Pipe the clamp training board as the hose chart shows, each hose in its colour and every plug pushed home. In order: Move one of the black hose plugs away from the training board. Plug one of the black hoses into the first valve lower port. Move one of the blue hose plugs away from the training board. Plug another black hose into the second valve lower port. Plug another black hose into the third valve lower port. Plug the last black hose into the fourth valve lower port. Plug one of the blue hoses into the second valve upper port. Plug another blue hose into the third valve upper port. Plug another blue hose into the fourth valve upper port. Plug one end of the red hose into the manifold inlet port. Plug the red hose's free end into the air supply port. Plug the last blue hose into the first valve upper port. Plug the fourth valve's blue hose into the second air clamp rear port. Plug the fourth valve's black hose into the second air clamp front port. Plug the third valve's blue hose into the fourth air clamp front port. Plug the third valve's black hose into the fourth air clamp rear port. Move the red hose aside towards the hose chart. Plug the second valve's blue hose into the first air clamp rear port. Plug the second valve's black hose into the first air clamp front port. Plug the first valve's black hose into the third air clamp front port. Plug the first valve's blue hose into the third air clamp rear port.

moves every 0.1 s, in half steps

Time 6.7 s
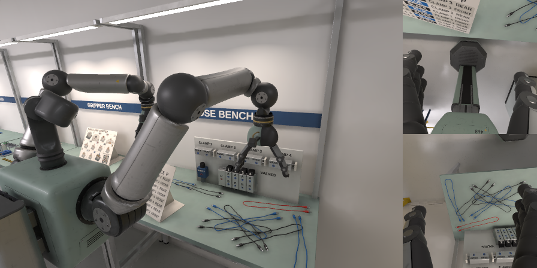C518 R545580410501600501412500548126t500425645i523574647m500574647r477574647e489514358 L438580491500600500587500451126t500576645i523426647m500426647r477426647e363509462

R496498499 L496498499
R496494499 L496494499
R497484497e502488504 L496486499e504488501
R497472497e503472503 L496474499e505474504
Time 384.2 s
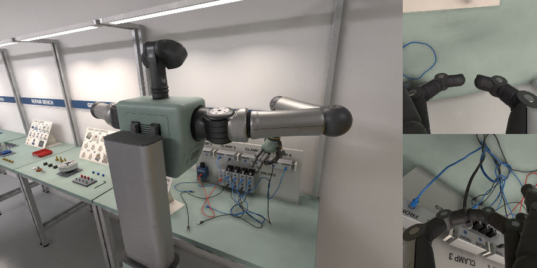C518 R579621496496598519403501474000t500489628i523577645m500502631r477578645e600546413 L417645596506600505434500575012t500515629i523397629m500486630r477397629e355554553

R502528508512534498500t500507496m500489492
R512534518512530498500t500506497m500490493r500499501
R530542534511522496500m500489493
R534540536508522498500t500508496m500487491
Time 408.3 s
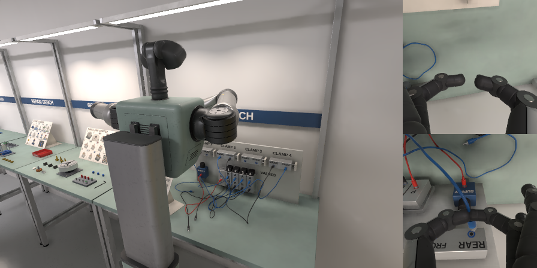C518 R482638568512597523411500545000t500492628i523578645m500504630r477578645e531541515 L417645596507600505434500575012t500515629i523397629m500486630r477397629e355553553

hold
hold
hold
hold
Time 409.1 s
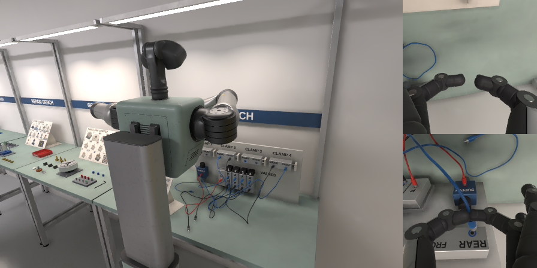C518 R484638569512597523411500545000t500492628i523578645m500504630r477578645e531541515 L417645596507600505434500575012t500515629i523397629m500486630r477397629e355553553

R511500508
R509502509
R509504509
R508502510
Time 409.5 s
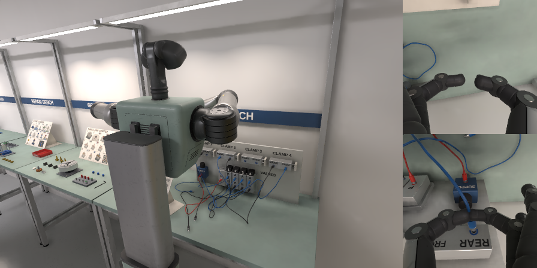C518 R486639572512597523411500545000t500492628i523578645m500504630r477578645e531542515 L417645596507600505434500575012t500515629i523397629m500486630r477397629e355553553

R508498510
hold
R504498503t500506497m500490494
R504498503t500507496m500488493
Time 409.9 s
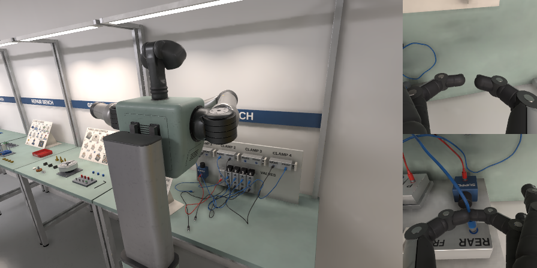C518 R486639573512597523411500545000t500492628i523578645m500504630r477578645e531542515 L417645596507600505434500575012t500515629i523397629m500486630r477397629e355553553

Rt500509495m500486491
Rt500510494m500485489
Rm500484489
R502494503t500511493m500482487
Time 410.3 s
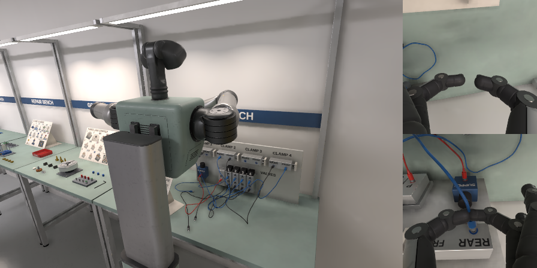C518 R486639573512597523411500545000t500492628i523578645m500504630r477578645e531542515 L417645596507600505434500575012t500515629i523397629m500486630r477397629e355554553

R500490504
R499490507
R500490509
R506492515
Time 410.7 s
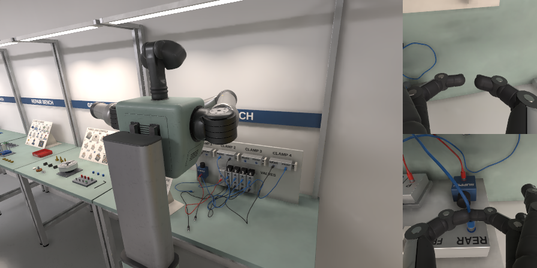C518 R485638574511597522411500545000t500492628i523578645m500504630r477578645e530542515 L417645596507600505434500575012t500515629i523397629m500486630r477397629e355554553

R512494521
R515494524
R517494527
R518496529
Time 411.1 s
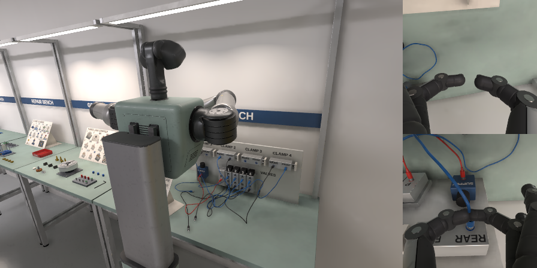C518 R485638574511597522411500545000t500492628i523578645m500504630r477578645e529542515 L417645595507600506434500575012t500515629i523397629m500486630r477397629e355554553

R519496531
hold
hold
R518498529t500512493
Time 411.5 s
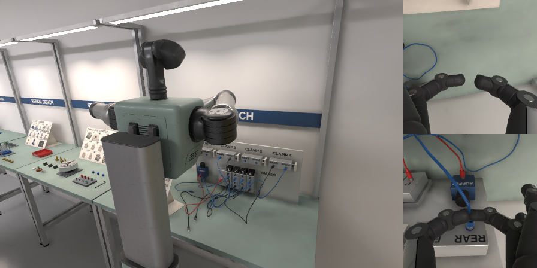C518 R486638575511597522411500545000t500492628i523578645m500503630r477578645e529542515 L417645595507600506434500575012t500515629i523397629m500486630r477397629e355554553

hold
R514498522
R513496520
R513494520
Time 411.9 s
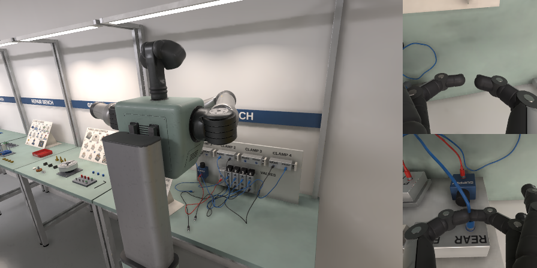C518 R486639575511597523411500545000t500492628i523578645m500504630r477578645e529543516 L417645596507600506434500575012t500515629i523397629m500486630r477397629e355554553

R513490520
R513488520
R513486520
R513488520
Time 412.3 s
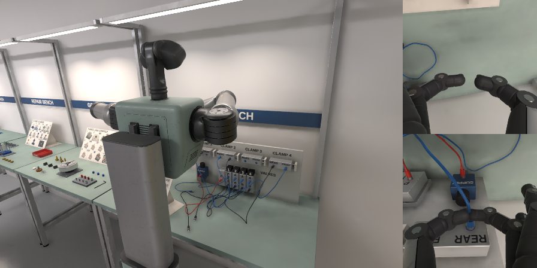C518 R486638575511597522411500545000t500492628i523578645m500503630r477578645e529543516 L417645596507600506434500575012t500515629i523397629m500486630r477397629e355554553

R513490520
Rt500512492
R513492520
hold
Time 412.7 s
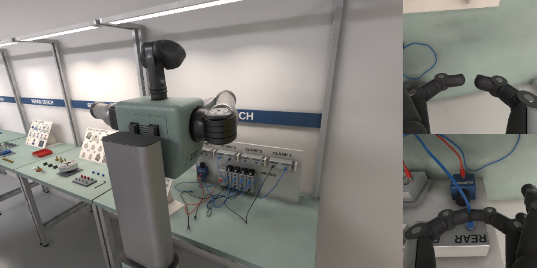C518 R486638575511597522411500545000t500492628i523578645m500503630r477578645e529543516 L417645596507600506434500575012t500515629i523397629m500486630r477397629e355554553

hold
R506492503
R501494490
R499496489t500508494i500506497m500489491r500507497e502492499
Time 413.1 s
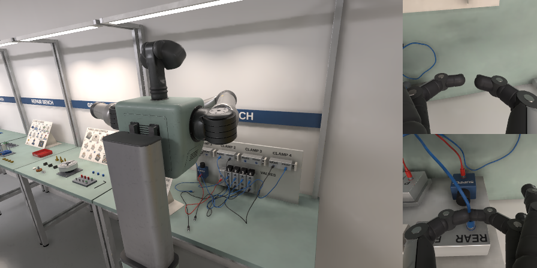C518 R486638575512597523411500545000t500492628i523578645m500503630r477578645e530542515 L417645597507600505434500575012t500515629i523397629m500486630r477397629e355554553

R499494489t500499498i500517490m500500497r500517490e496492500 Le499504498
Rt500494500i500517490m500509500r500518489
Rt500493501i500513491m500510501r500514490
R498496492t500493501i500512491m500509501r500511491
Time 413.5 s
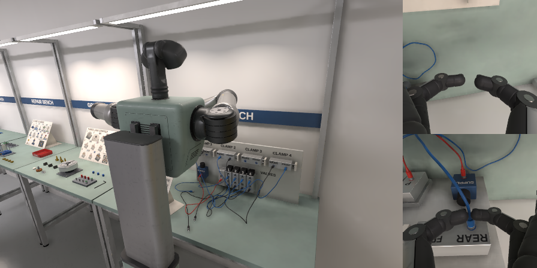C518 R486638574512597523411500545005t500488628i523594636m500510630r477595635e530541515 L417645596507600505434500575012t500515629i523397629m500486630r477397629e355554553

Rt500496501m500505501
Rt500499500m500501500r500505496
R501498497m500499500
R499488494
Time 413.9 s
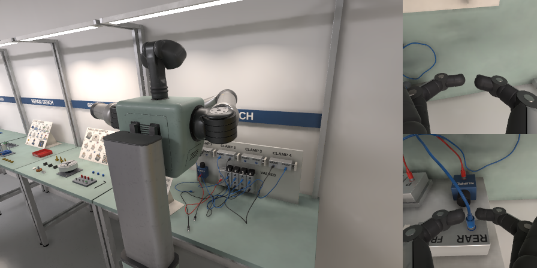C518 R486638574512597523411500545012t500485629i523603629m500514631r477603629e530541515 L417645596507600505434500575012t500515629i523397629m500486630r477397629e355554553

R497474486 L503498496
R504466470498500501500 L510498490500504500500
R514462456497500504500 L522498486500508500500
R531462437494500506500e550450479 L535498481500514500500
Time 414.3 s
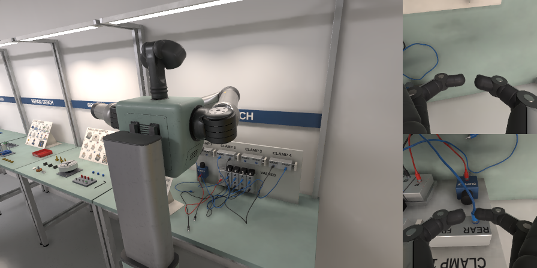C518 R486631569510597522411499545011t500485628i523603629m500514630r477603629e535537514 L419646595507600505436501577012t500515629i523397629m500486630r477397629e356554553

R546464422492502507500e558428468 L548500476498518501500
R553468414489502509500e568444462 L563502470497524499500
R554470411489500509500e577464457 L575504463497530499500
R555474413489500509500 L577506457497532499500
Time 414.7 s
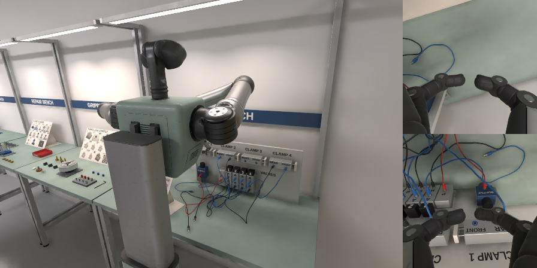C518 R495625553506598517411497546011t500485628i523603629m500514630r477603629e551525505 L430646590507600503449502586012t500515629i523397629m500486630r477397629e363555559

R555478414489500509500 L573508455499532498500
R556482416490500508500 L568510453499532498500
R561486416490500508500 L563512449498532496500
R565492419492500507500e577498432 L559516445498532496500
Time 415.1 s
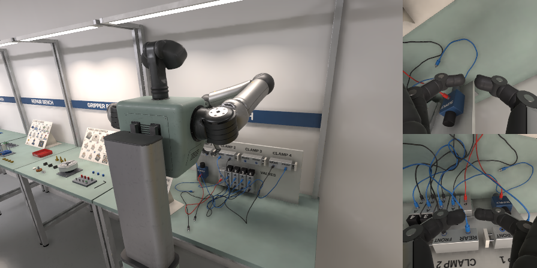C518 R509620533499600509411495546011t500485628i523603629m500514630r477603629e569523493 L448649579509600499474503597012t500515629i523397629m500486630r477397629e373558564

R568500421494500506500e572504428 L555518442500534496500
R570510425496498505500e569510423 L551518444500534496500
R573518430 L549522441497534495500
R574524436501496502500 L546524438497532495500
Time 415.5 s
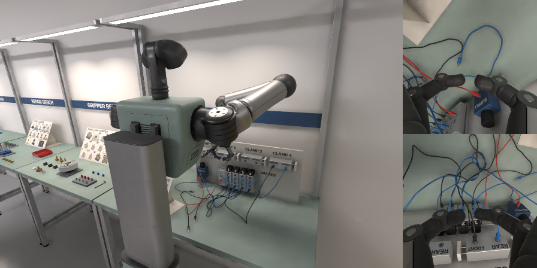C518 R524622517495600507411492545011t500485628i523603629m500514630r477603629e585525475 L459654567511599496500504600012t500515629i523397629m500486630r477397629e382562568

R575530438 L542524436499532494500e538514511
R576536440503496501500 L539524435499532494500
R576540444504496500500 L537524438499532494500
R575540445504496500500 L536526437497534495500
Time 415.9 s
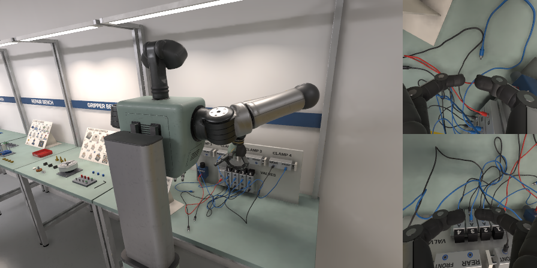C518 R541630504494599510410490542011t500485628i523603629m500514630r477603629e597533453 L468660553513599492525505597012t500515629i523397629m500486630r477397629e390566570

R572538444503494498500 L532524439497534495500
R574536439503494498500 L529524441497534495500
R572532435503494496500 L527524442497534495500
R566526429503492496500 L525522443495534496500
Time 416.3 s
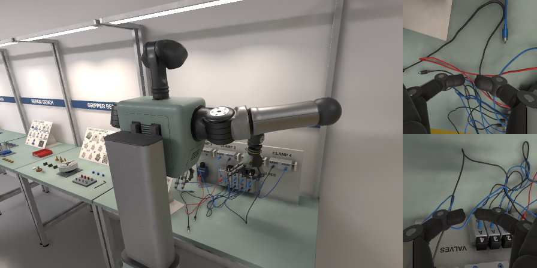C518 R558639491494599512408490537011t500485628i523603629m500514630r477603629e602543427 L475665540514598486550506587012t500515629i523397629m500486630r477397629e399572570

R563520424503490496500 L523520446495534496500
R558514420500490496500 L520520450498534497500
R556508416499490494500 L517520452498534497500
R552502416499488494500 L515518453498534497500
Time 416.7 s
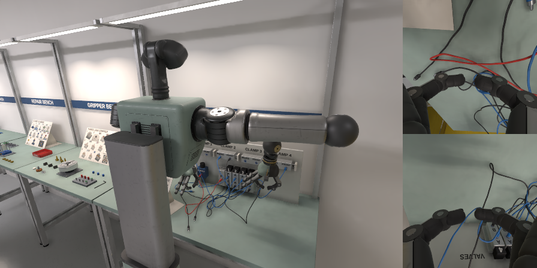C518 R572643473496599512405492530011t500485628i523603629m500514630r477603629e596551398 L480670528511597480571506570012t500515629i523397629m500486630r477397629e409576570

R547498415497488495500 L513516454496534497500
R544496410496488493500e446514406 L511514457497534499500
R542494411496488493500e444496415 L508514461499534498500
R536494421494488494500e453486435 L506512460499534498500
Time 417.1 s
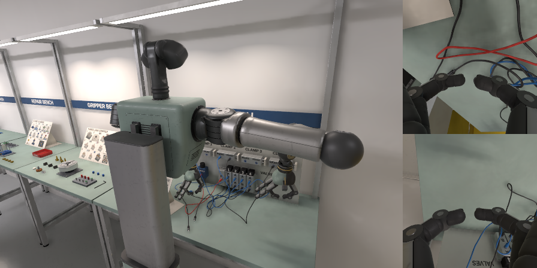C518 R582642454499599511402496521011t500485628i523603629m500514630r477603629e583554376 L483674519507597477587506549012t500515629i523397629m500486630r477397629e418580569

R529494436497490495500e462476452 L506512462499534498500
R523494451498494496500e471474468 L505512463497536499500e548504492
R515496464498496496500e478478480 L503512464497536499500
R506496483e491486491 L504510466499534498500
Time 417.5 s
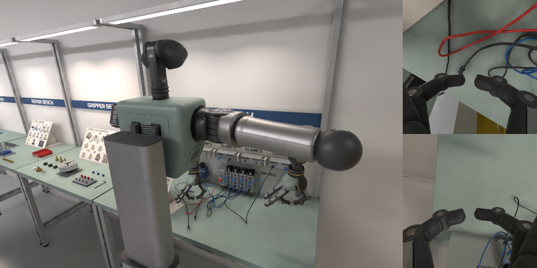C518 R588641443501600509401499516011t500485628i523603629m500514630r477603629e576549367 L484676511501597474596506527012t500515629i523397629m500486630r477397629e428581567

L503512464500534500500
R497498499 L503514464500536500500
L503516464499534498500
L503516469499530498500
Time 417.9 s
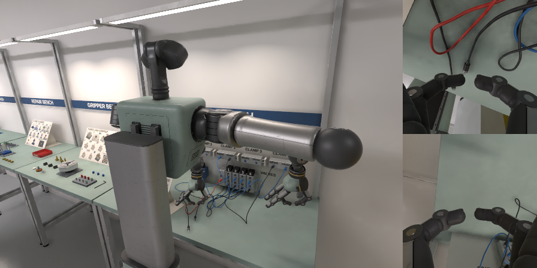C518 R589641442501600509401500515011t500485628i523603629m500514630r477603629e575549367 L486680503494597475600506498012t500515629i523397629m500486630r477397629e437583563

L500516475500524500500
L498522483500516500500
L498524492499508498500
L498514497
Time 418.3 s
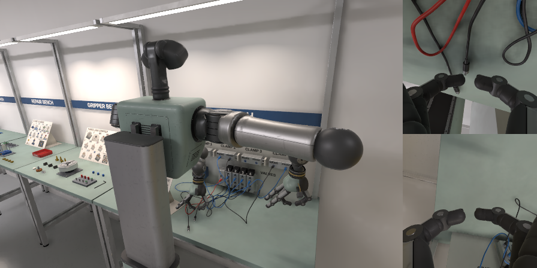C518 R589641442501600509401500516011t500485628i523603629m500514630r477603629e575549367 L486685499491597475599505484012t500515629i523397629m500486630r477397629e442586560

L497504499500500500500
hold
hold
hold
hold
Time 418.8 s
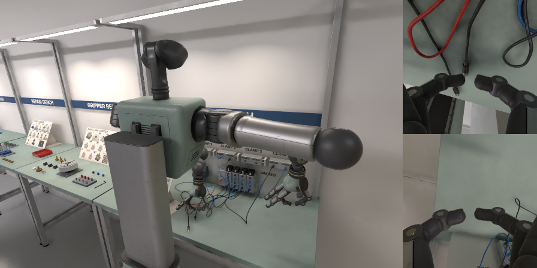C518 R589641442501600509401500516011t500485628i523603629m500514630r477603629e575549367 L486686499491596475599505484012t500515629i523397629m500486630r477397629e442586560

R496498500
R494498501 L497500502
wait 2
L497498499
hold
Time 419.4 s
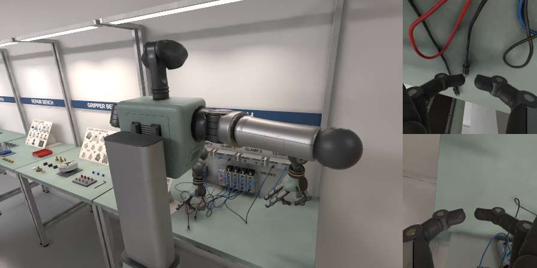C518 R588641442501600509401500515011t500485628i523603629m500514630r477603629e576549367 L486686499491596475599505484012t500515629i523397629m500486630r477397629e442586560

L494504497
L487514493
L484526491
L484534491
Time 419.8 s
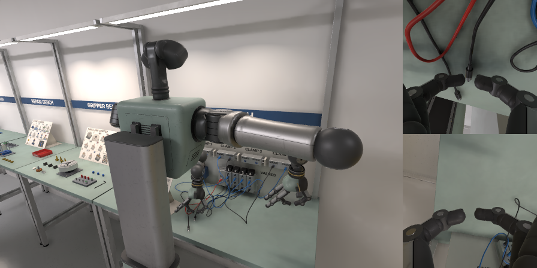C518 R588641442501600509401500516011t500485628i523603629m500514630r477603629e576549367 L484689498491596475599505484012t500515629i523397629m500486630r477397629e441588559

L486534492
L493526495
L497520499
L497516499
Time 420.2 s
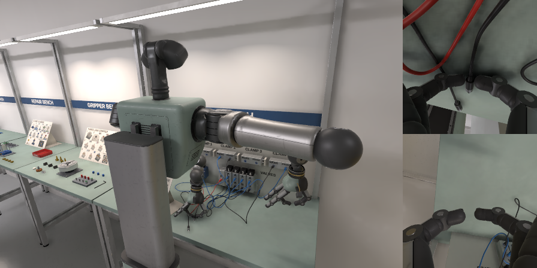C518 R588641442501600509401500516011t500485628i523603629m500514630r477603629e576549367 L483696497491596475599505484011t500515628i523397629m500486630r477397629e441592558

L497510499
Lt500501502
Lt500498502m500503501
Lt500497502m500504501
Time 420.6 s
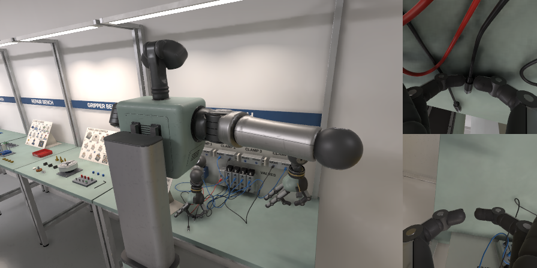C518 R588641442501600509401500516011t500485628i523603629m500514630r477603629e576549367 L483696497491597475599505484009t500513627i523397629m500487630r477397629e441592558

Lt500497502m500500501
Lt500498500i500501501m500506497r500501501
Lt500495497i500504504m500513492r500504504
Lt500491495i500508506m500519488r500508506
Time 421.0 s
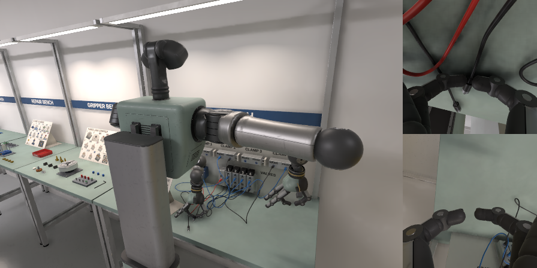C518 R588641442501600509401500516011t500485628i523603629m500514630r477603629e576549367 L484696497492597475599505484006t500512627i523399630m500489629r477399631e441592557

Li500507506m500517490r500507506
Lt500490495m500517489r500506505
Li500506505r500507505
Li500508506m500517489
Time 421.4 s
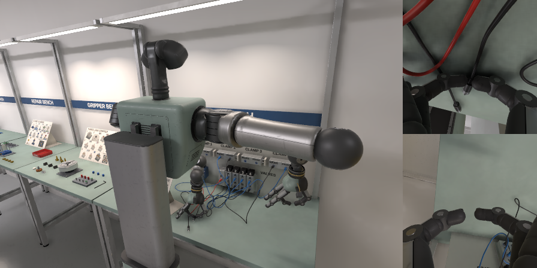C518 R588641442501600509401500516011t500485628i523603629m500514630r477603629e576549367 L483696497491597476599505484005t500512627i523400632m500489629r477407637e441592557

Li500508506
L496502500i500507505r500505503
L496494500r500506503
L497484499
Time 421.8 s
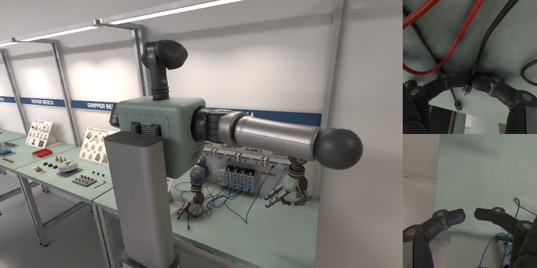C518 R588641442501600509401500516011t500485628i523603629m500514630r477603629e576549367 L483695497490597476599506484005t500512627i523404635m500490629r477415642e441592558

L497474499t500489494i500506505m500518489r500505502
L497476499t500492497i500507504m500513493r500505503
Lt500495498i500507504m500508496r500506503
L497496499i500507504m500509496
